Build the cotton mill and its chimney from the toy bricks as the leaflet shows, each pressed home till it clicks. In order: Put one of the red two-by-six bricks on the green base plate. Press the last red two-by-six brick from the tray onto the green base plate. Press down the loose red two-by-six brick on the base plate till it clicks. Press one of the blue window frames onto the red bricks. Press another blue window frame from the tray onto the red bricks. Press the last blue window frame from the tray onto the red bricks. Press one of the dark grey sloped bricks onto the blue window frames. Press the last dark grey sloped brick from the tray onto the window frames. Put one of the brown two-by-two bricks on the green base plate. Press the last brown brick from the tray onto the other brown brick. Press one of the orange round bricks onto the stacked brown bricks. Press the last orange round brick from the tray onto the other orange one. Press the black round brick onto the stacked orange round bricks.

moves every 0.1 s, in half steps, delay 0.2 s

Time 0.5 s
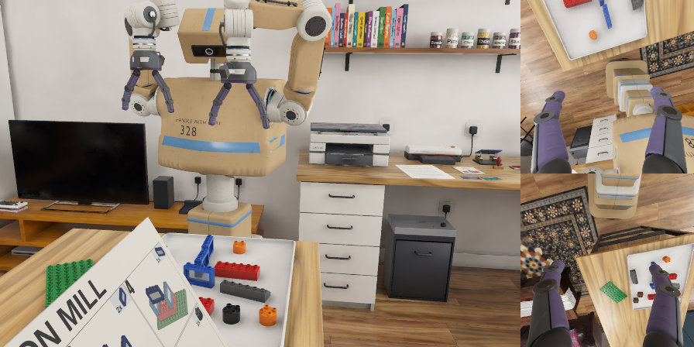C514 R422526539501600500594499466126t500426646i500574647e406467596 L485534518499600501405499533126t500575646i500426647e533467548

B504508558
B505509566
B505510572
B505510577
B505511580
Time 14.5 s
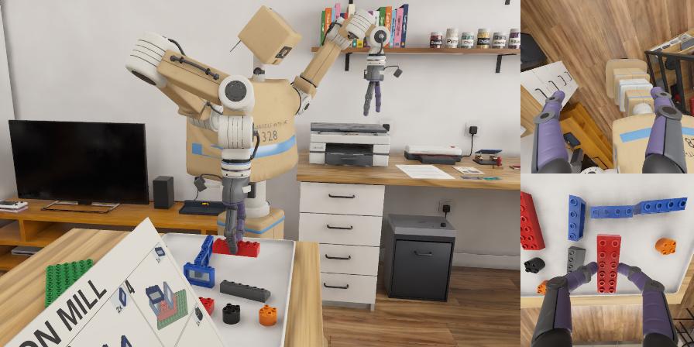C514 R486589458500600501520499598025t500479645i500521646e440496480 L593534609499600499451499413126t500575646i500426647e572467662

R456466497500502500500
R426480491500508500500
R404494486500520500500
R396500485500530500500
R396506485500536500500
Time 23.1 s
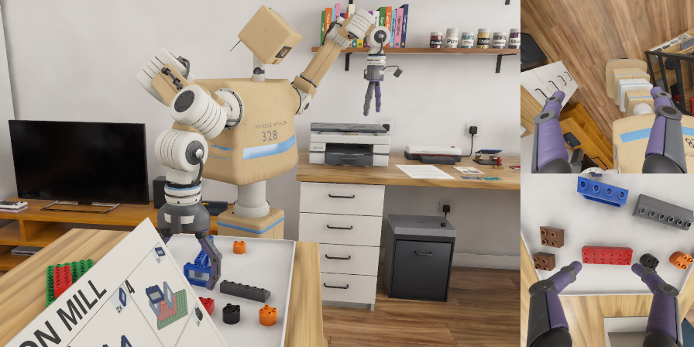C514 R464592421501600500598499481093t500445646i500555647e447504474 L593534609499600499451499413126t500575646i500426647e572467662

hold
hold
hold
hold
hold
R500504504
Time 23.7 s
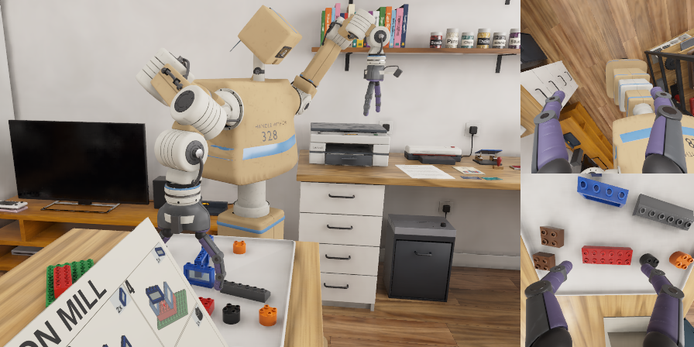C514 R464592421501600500598499481105t500438646i500560647e447504474 L593534609499600499451499413126t500575646i500426647e572467662

R500516506
R498528506
R500534504
R500534504
R498526504
R498514504
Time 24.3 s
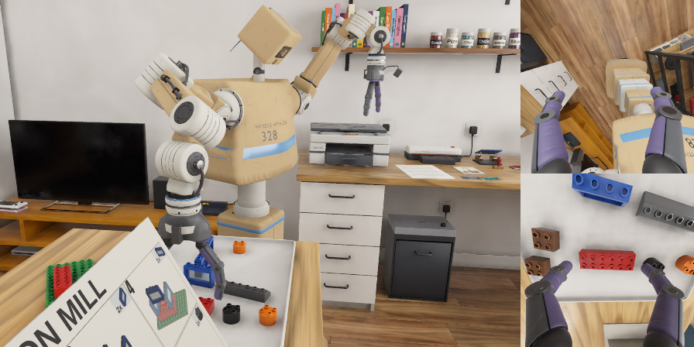C514 R464599421501600501598499481105t500438646i500560647e447508473 L593534609499600499451499413126t500575646i500426647e572467662

hold
hold
R498496504
hold
Rt500514500i500488500
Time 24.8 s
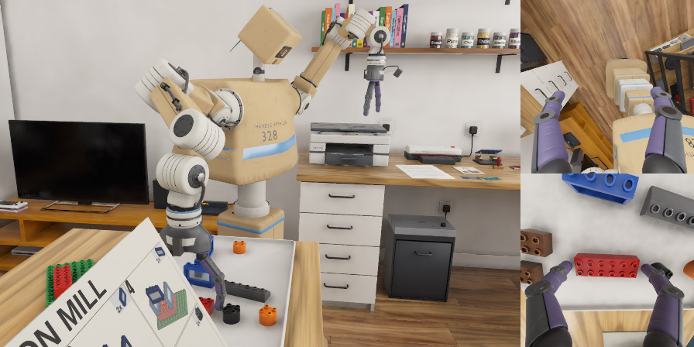C514 R464602421501600500598499481105t500438646i500560647e447509473 L593534609499600499451499413126t500575646i500426647e572467662

hold
Ri500488500
Rt500499501i500493501
Rt500509501i500477500
Rt500521500i500462497
R498490504t500527499i500460495
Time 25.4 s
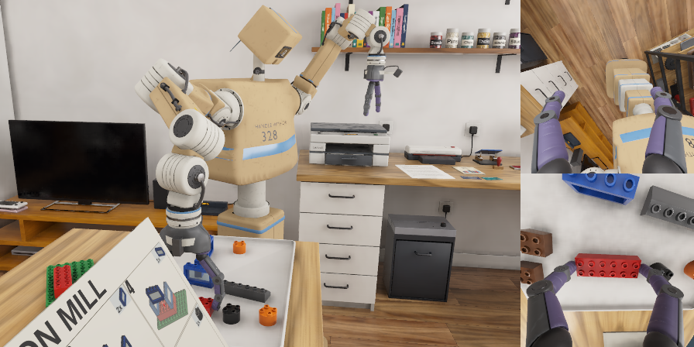C514 R464602421501600500598499481091t500445646i500553647e447509473 L593534609499600499451499413126t500575646i500426647e572467662

R498478504t500531497i500459493
R498462504
R498450504t500531497
R498446504t500529497
R498452504
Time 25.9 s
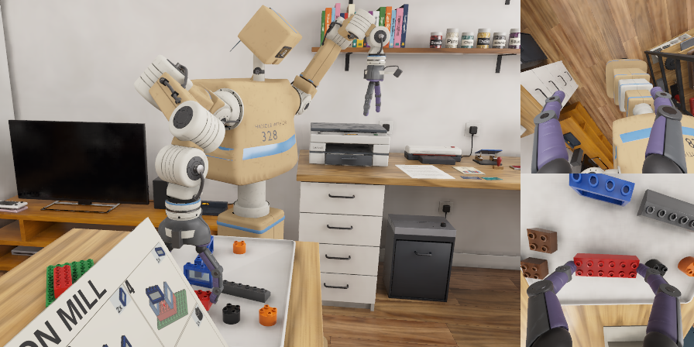C514 R464596421501600500598499481089t500446646i500551647e446506474 L593534609499600499451499413126t500575646i500426647e572467662

R498466504
R498480504
hold
hold
R480496511
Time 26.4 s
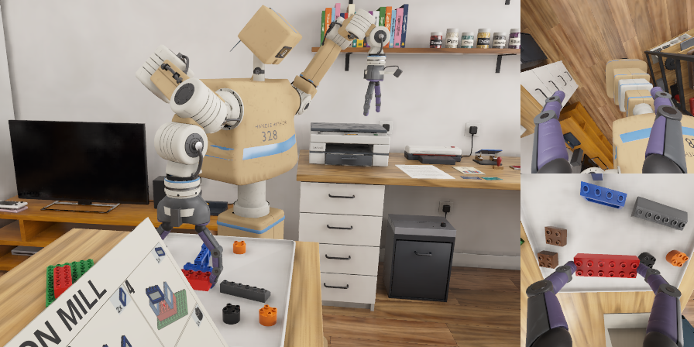C514 R464589421501600500598499481089t500446646i500551647e447503475 L593534609499600499451499413126t500575646i500426647e572467662

R457496519500502500500
R437496528500510500500
R425496536500518500500e436498523
R426496537500526500500e441492528
R434494533499534502500e454486527
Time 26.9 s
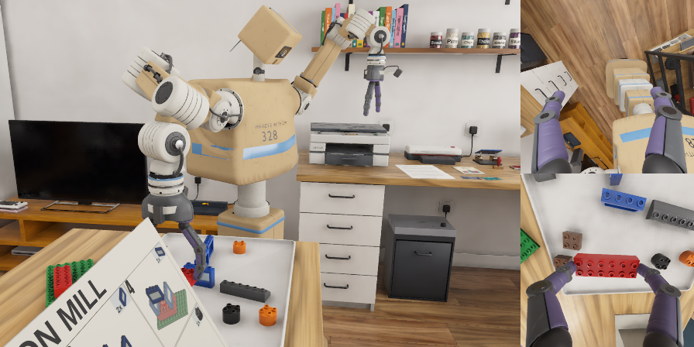C514 R452589426502600500597499475089t500446646i500551647e435503478 L593533609499600499451499413126t500575646i500426647e572467662

R437494532501540503500e459490526
R435496532502540501500e461494525
R436496530500538500500
R436496530500538500500
R433496531502540501500
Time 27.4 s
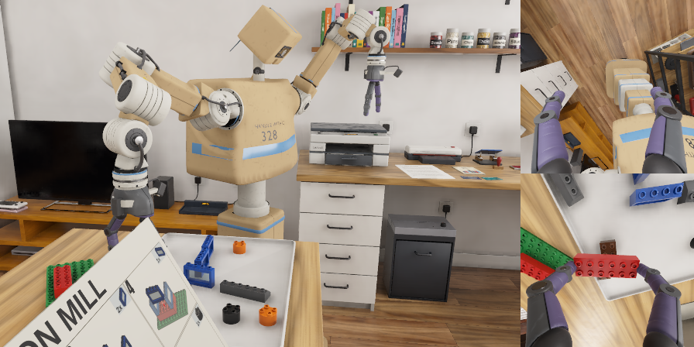C514 R435589433501600500583499445089t500446646i500551647e423501486 L593534609499600499451499413126t500575646i500426647e572467662

R433496531502540501500
R436498530499538502500
R436498530499538502500
R436502530500538500500
R439504527500534500500
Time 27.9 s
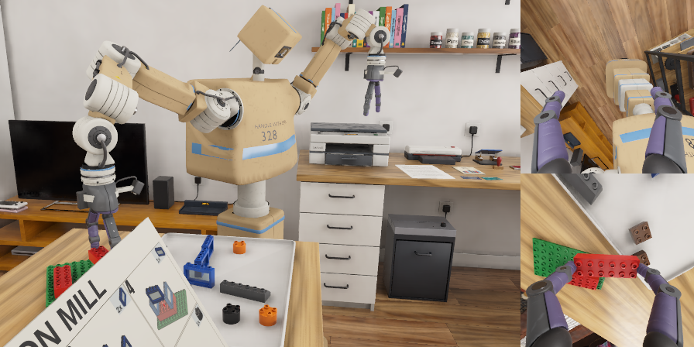C514 R417589441501600499559499419089t500446646i500551647e414500494 L593534609499600499451499413126t500575646i500426647e572467662

R450514522500524500500
R462520519502512501500
R478520511
R491514505
hold
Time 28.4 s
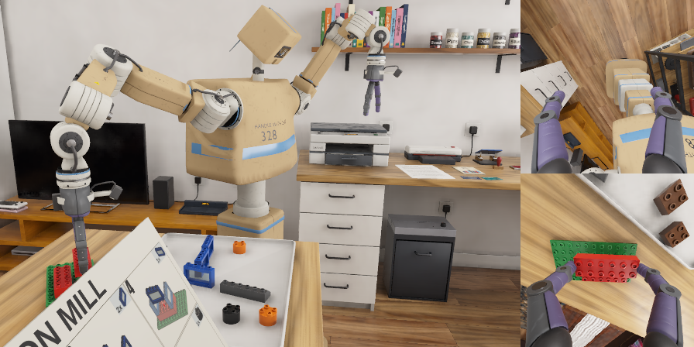C514 R406594446501600500543500410089t500446646i500551647e409502498 L593534609499600499451499413126t500575646i500426647e572467662

R500500504
hold
hold
R499496502
hold
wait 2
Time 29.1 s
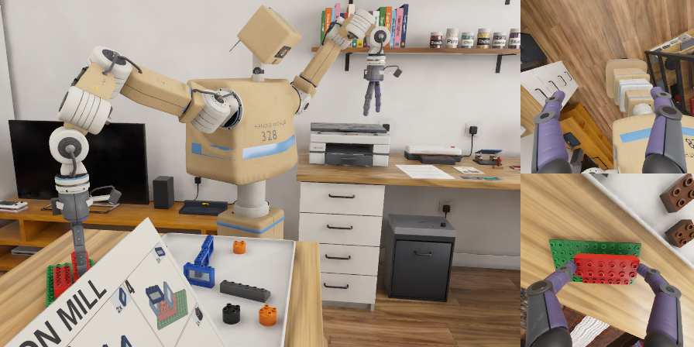C514 R405595446501600500543500410089t500446646i500551647e409502498 L593534609499600499451499413126t500575646i500426647e572467662

R499508502497500501500
R500518500
R498524499
R494522500
R493516501498500499500
R495512502
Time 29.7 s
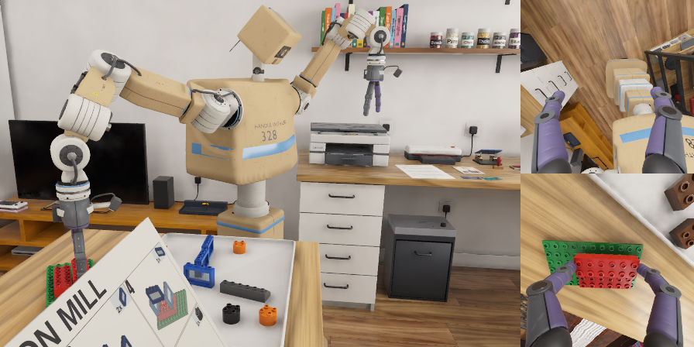C514 R405600445500600499543499410089t500446646i500551647e409505497 L593534609499600499451499413126t500575646i500426647e572467662

R495504507
R497500507
R498498504
R501498498
R503498493
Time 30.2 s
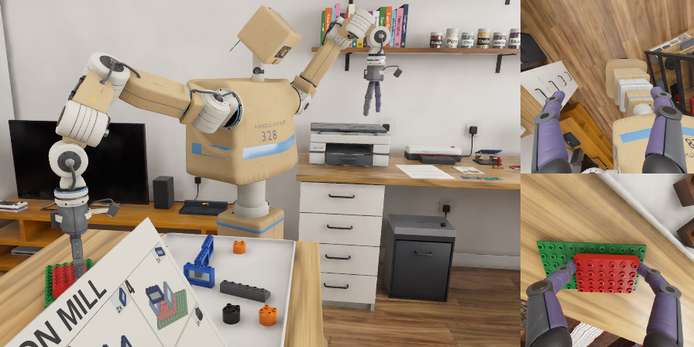C514 R404601446501600499543499410089t500446646i500551647e408506497 L593534609499600499451499413126t500575646i500426647e572467662

R504498491
R501498498
R497500507
R495500513
R494500515
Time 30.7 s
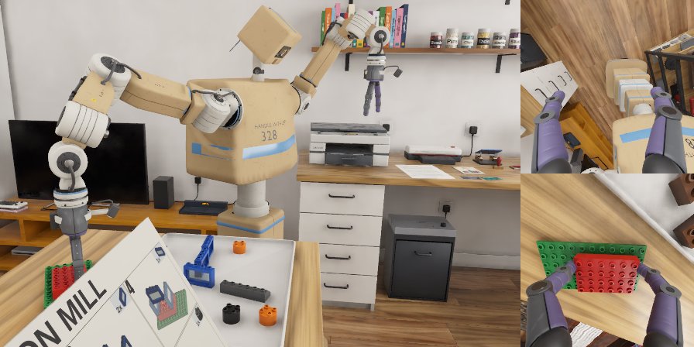C514 R405602444501600499543499410089t500447646i500552647e409506496 L593534609499600499451499413126t500575646i500426647e572467662

R497504507
R500506500
R501502498
R500498500
hold
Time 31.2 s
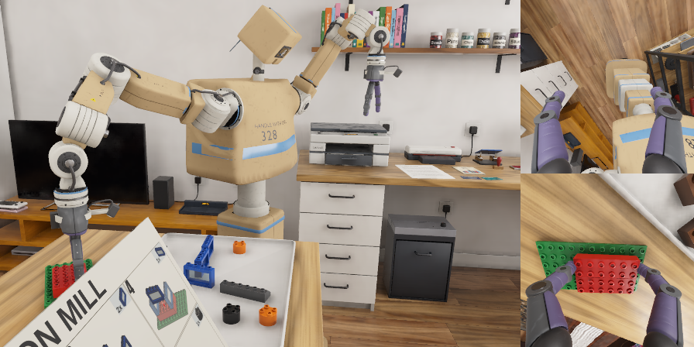C514 R404602445501600499543499410089t500446646i500551647e408506497 L593534610499600499451499413126t500575646i500426647e572467662

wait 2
R501498503t500522500i500468497
R501496503t500507500i500489500
Rt500499500i500501500
R499492502t500497500i500503500
R499484502t500495500i500505500
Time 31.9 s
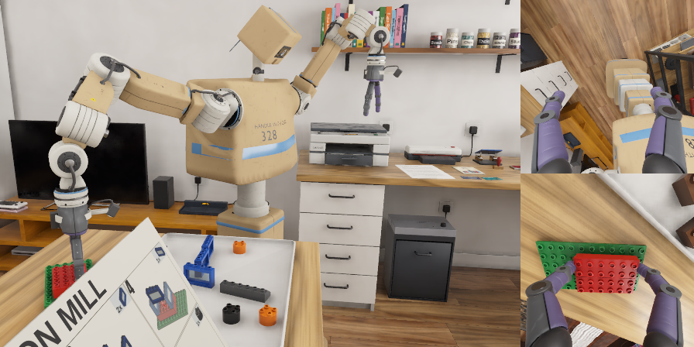C514 R404602445501600499543499410091t500445646i500552647e408506497 L593534609499600499451499413126t500575646i500426647e572467662

R499476502t500494500i500507500
R498474504t500497500i500505500
R498478504502502501500
R498484504t500501500
Rt500501500
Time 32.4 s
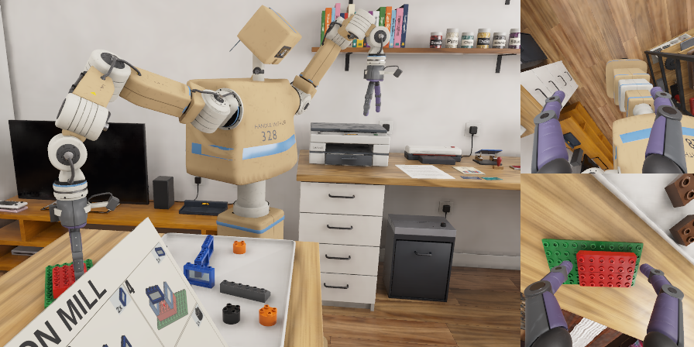C514 R404597445500600499543499410103t500439646i500559647e409504497 L593534609499600499451499413126t500575646i500426647e572467662

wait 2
Rt500507501i500494500
Rt500512501i500488500
Rt500511500
Rt500507500i500488500
Rt500504500i500488500
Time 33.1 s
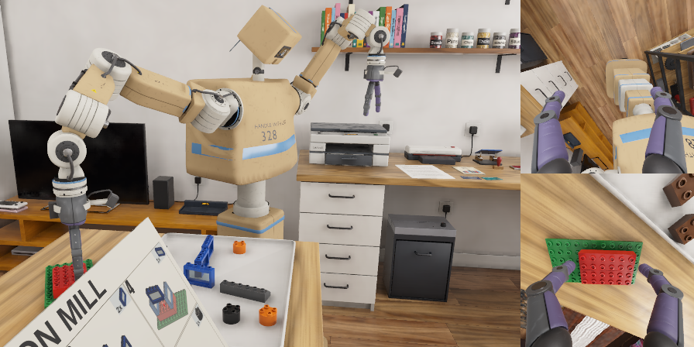C514 R404596445500600500542499409087t500448647i500552647e409504497 L593534609499600499451499413126t500575646i500426647e572467662

Rt500504500i500488500
Rt500506500i500488500
Rt500508500i500495500
Rt500508500i500495500
Rt500502500i500499500
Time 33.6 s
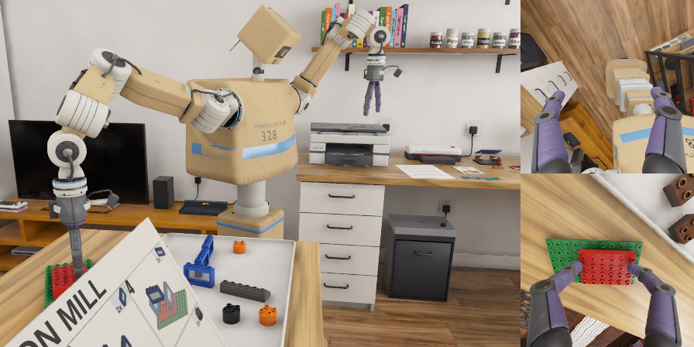C514 R404596445500600500542499409060t500458646i500535647e409504497 L593534609499600499451499413126t500575646i500426647e572467662

Rt500505499i500487498
Rt500505500i500498500
hold
Rt500504500
R500498504t500502500
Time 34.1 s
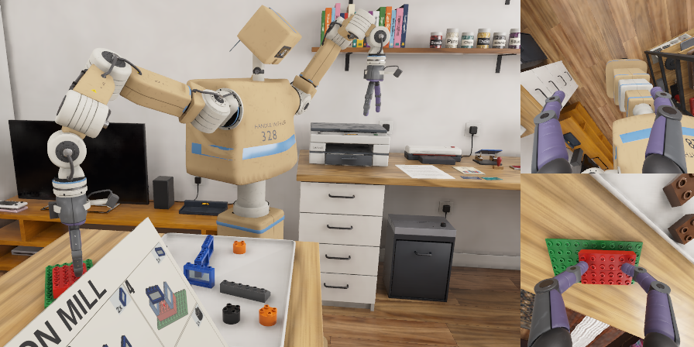C514 R404596445500600500542499409046t500465646i500528646e409504497 L593534609499600499451499413126t500575646i500426647e572467662

R501504503t500501500
R499510502i500501500
R499514502
R498514504
R500516504
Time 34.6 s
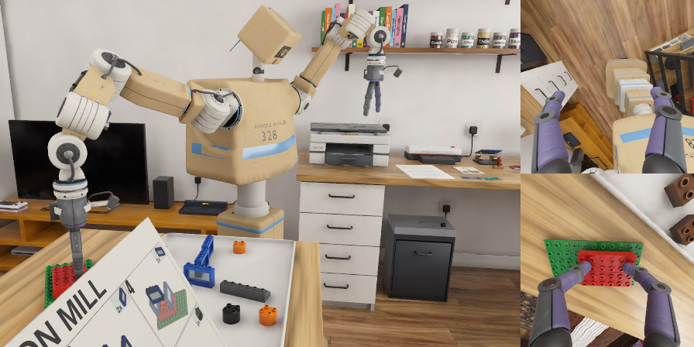C514 R404598445500600500542499409046t500468646i500531647e409505497 L593534609499600499451499413126t500575646i500426647e572467662

R500524504
R501530503t500498501i500501501
R503534503t500497501
R501530503
R497530501i500502502
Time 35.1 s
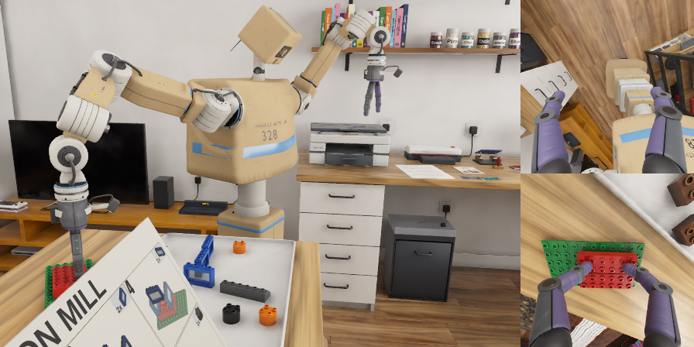C514 R404599445500600499542499409045t500469645i500531645e409506497 L593534610499600499451499413126t500575646i500426647e572467661

R494530500t500496502
R494528500i500502503
R496518500t500495502
R497506501t500495503
R497492501i500503503
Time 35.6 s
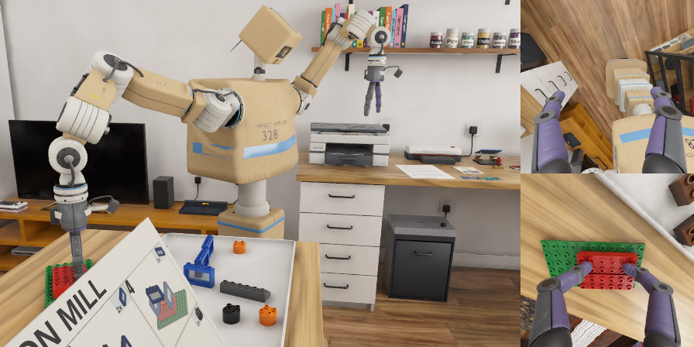C514 R404599445500600499543499409046t500469645i500531645e409506496 L594534610499600499451499413126t500575646i500426647e572467661

R497478503i500504503
R486478497t500496501
R473486491t500500499i500501500
R466494488t500502498i500499498
R468496489t500503499i500498498
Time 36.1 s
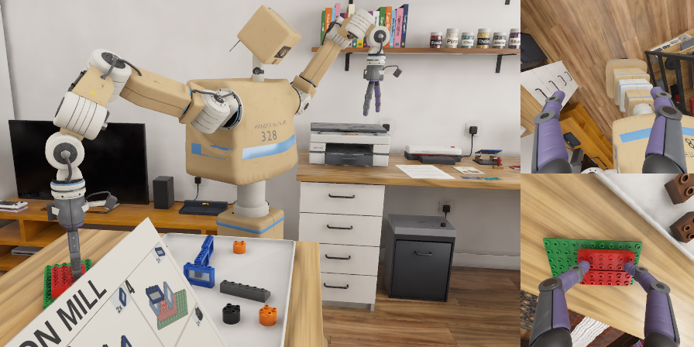C514 R402597444500600499542499409053t500464648i500534649e410504496 L593533609499600499451499413126t500575646i500426647e572467662

R481502494
R494510500t500501500
R498514504
R499514502
R499518502
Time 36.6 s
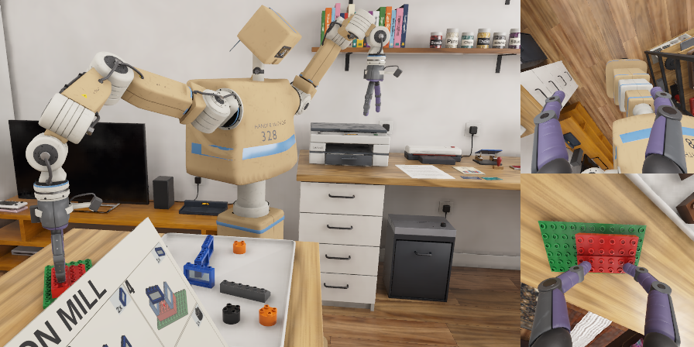C514 R397598442501600500542499409046t500468646i500530646e411506494 L593533609499600499451499413126t500575646i500426647e572467662

R499524502i500503501
R504530502t500498501i500504501
R504534502t500497501i500504502
R502530501i500504502
R498530499t500496502
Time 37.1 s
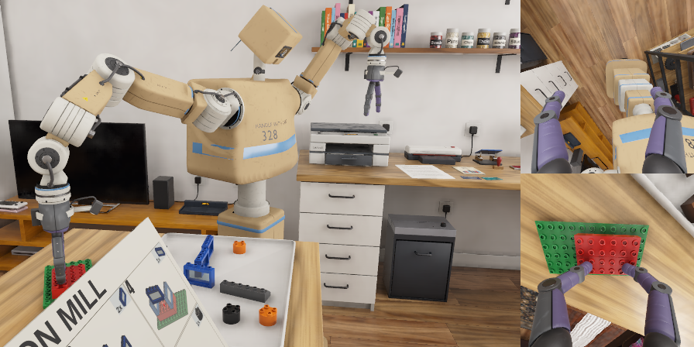C514 R397599442500600499542499409044t500470645i500530645e411507493 L593534610499600499451499413126t500575646i500426647e572467662

R497530497i500505503
R495528496t500495502
R496518498501498498500i500506503
R500506500t500495502
R502492501t500494502i500507503
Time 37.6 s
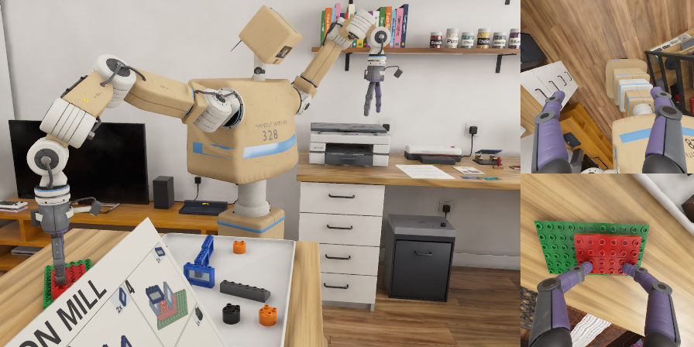C514 R397599442501600499542499409044t500469645i500530645e411508493 L594534610499600499451499413126t500575646i500426647e572467661

R502478501t500494502i500508503
R503478503t500495502i500508502
Rt500499501
Rt500503499i500498499
Rt500504498i500496498
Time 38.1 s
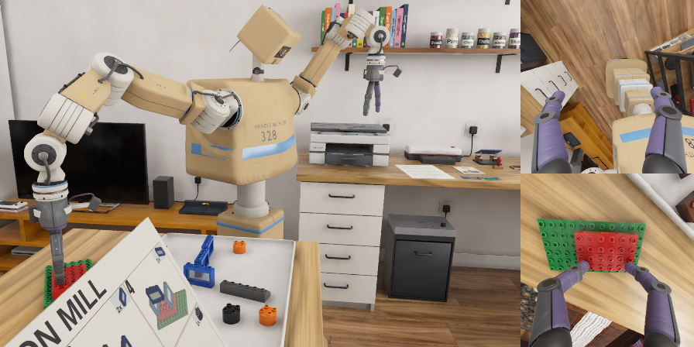C514 R397597442501600499543499410057t500463648i500537649e411505494 L593533609499600499451499413126t500575646i500426647e572467662

R503496503t500496498i500503498
R520494504t500488499i500511499
R541490506
R566486508500492500500
R583484508500484500500
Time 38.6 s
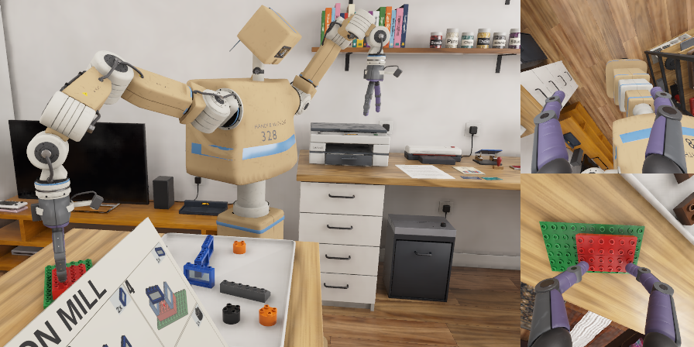C514 R400596442501600499543499410065t500458646i500541647e411504495 L593533609499600499451499413126t500575646i500426647e572467662

R594482508500474500500i500501500
R593482510500466500500
R591482510501462498500
R591482510501462498500
R591482510501462498500
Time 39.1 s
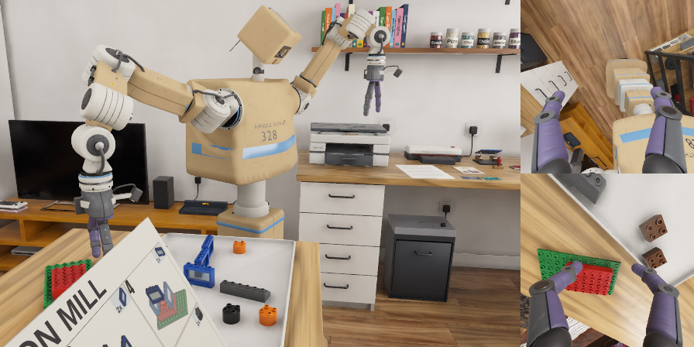C514 R422592443500600499561499421075t500454646i500546647e413501495 L593534609499600499451499413126t500575646i500426647e572467662

R591484510501460498500e531488478
R591486510501460498500e539488473
R589486509501462498500e542488472
R591488510501464498500e545492471
R587494510501466498500e545500469
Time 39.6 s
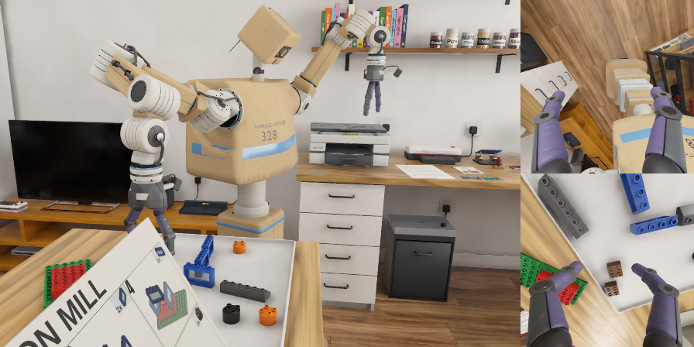C514 R447589445501600500584499446075t500454646i500546647e421498489 L593534609499600499451499413126t500575646i500426647e572467662

R570506507500478500500
R547514506500490500500
R524516505
R509514504
R501506503499500497500
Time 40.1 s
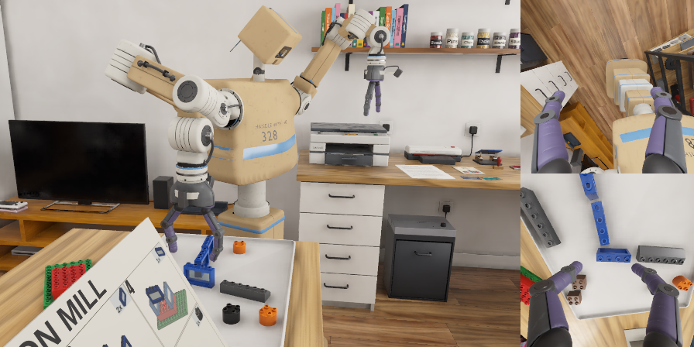C514 R465590446500600501593500464075t500454646i500546647e429501482 L593534609499600499451499413126t500575646i500426647e572467662

hold
hold
R499510502
R499524502
R499534502
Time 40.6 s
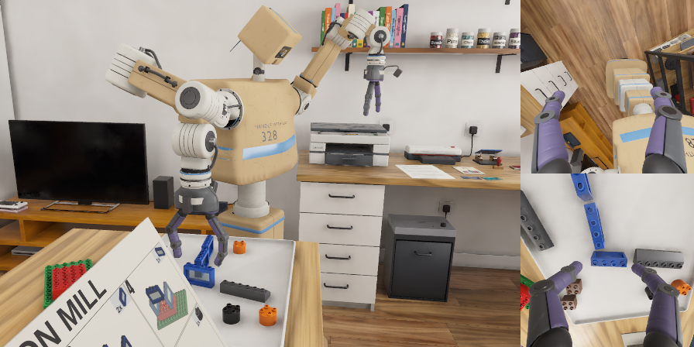C514 R466592446501600500593499464075t500454646i500546647e428502482 L593533609499600499451499413126t500575646i500426647e572467662

R499534502
R498532504
R498522504
hold
R499500502
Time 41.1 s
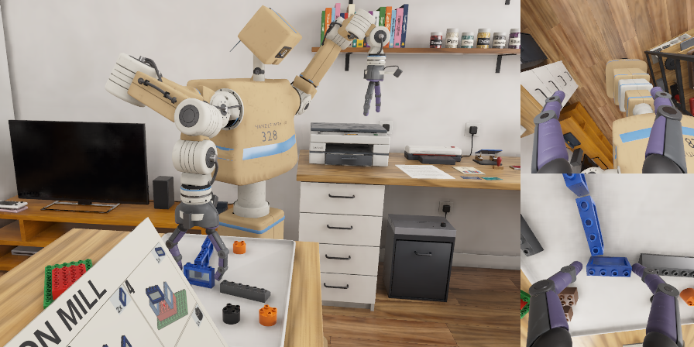C514 R465601446501600501593499464075t500454646i500546647e429507480 L593534609499600499451499413126t500575646i500426647e572467662

hold
hold
Rt500506501i500494500
Rt500512501i500488500
Rt500512500
Rt500512500i500488500
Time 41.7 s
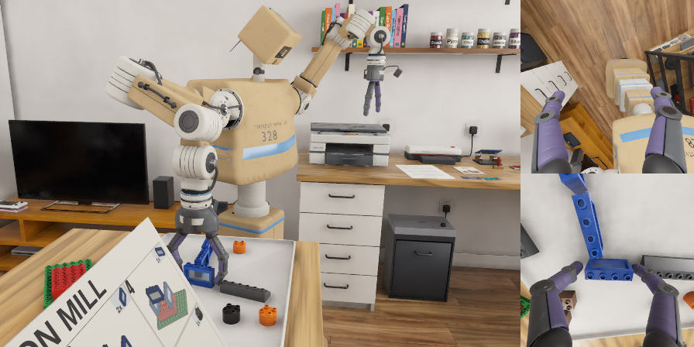C514 R466602446501600500593499464066t500459646i500541647e429507480 L593534609499600499451499413126t500575646i500426647e572467662

Rt500504499i500493499
Rt500513497i500477495
Rt500523493i500464488
Rt500526492i500461487
Rt500528492i500460487
Rt500527492
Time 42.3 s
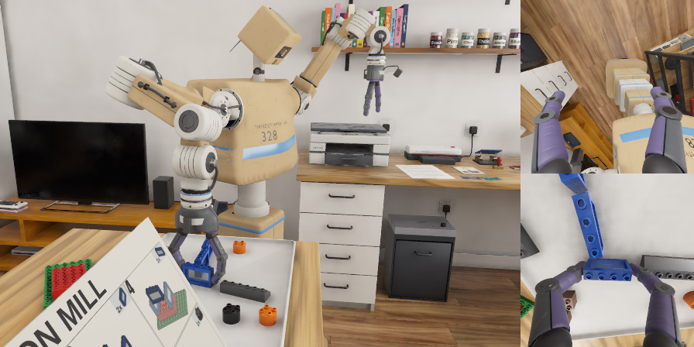C514 R466602446501600500593499464057t500464646i500537646e429507480 L593534609499600499451499413126t500575646i500426647e572467662

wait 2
R498484504
R498470504
R500456504
R500448504
R498448504
R497456501e507468509
